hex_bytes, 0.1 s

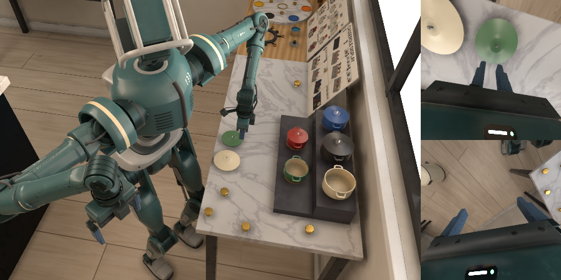R -223 836 459, 0 100 0, 63 0 78, 110. L 145 1167 1061, 0 100 0, 18 0 98, 24. Base. Camera 1216, 1 75 66, 100 -1 0

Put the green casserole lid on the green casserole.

80080080080080080000085780D821800800800C88800800800
